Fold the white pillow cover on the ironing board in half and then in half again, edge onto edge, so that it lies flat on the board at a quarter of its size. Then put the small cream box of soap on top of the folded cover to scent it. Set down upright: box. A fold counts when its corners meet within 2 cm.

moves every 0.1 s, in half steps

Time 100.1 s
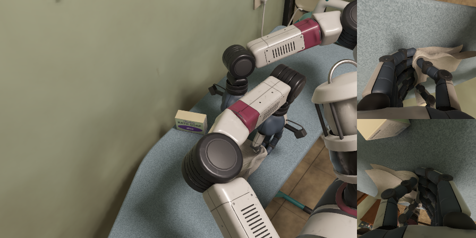C550 R517724421492596473564526573001t500492642i523507645m500511646r477508645e599659451 L533724406476596488436475427002t500509643i523491646m500489647r477491646e498657352

hold
hold
R503498503501500498500t500502500m500497499 L503498503501500498500t500494498i500503499m500505498r500503499
R506498507505500495500t500497501i500504501m500500499r500503500 L506498507505500495500t500499500i500499500m500501499r500499500
R507498511507500494500t500487502i500513502m500509500r500512501 L509498510506500492500t500511502i500490501m500491500r500490501
R509498510507500494500t500491502i500507502m500504500r500507501 L509498512507500494500t500508502i500495501m500496500r500494501
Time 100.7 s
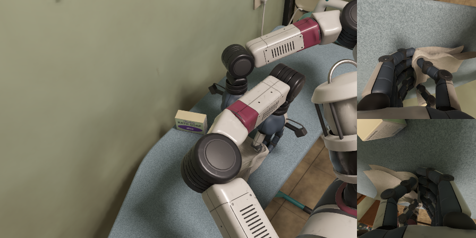C550 R517724422495597476564522574006t500489643i523512646m500513646r477512646e598658450 L534724408479597490436479427006t500511644i523488646m500487646r477488646e498657351

R511496512507500494500t500485502i500512501m500511501r500512501 L509496512507500494500t500516501i500488500m500488500r500488500
R509492510507500494500t500494500i500504500m500504500r500504500 L509492510507500494500t500506500i500497500m500497500r500497500
R506482507507500494500t500488500i500511500m500511500r500511500 L506482507507500494500t500511500i500490500m500490500r500490500
R503472503507500494500t500489500i500511500m500510500r500510500 L503472503507500494500t500511500i500489500m500490500r500489500
R502460500508500492500i500509500r500509500e489480488 L502462500508500492500
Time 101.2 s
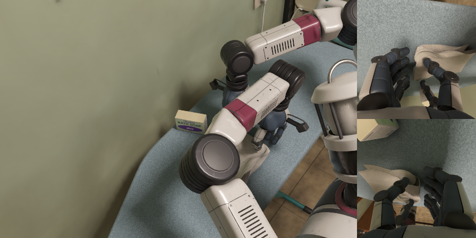C550 R520720424500598482565514575035t500473645i523526647m500526646r477526647e598654449 L536720410484599496435486425034t500527645i523475646m500475647r477475647e497655350

R500454498510500491500 L500454498510500491500
R497452497510500491500m500502500 L497452497510500491500
R497454497508500492500 L497452497509500494500t500501500
R497464497505500495500 L497464495505500495500
R497478497 L495478497e490500492
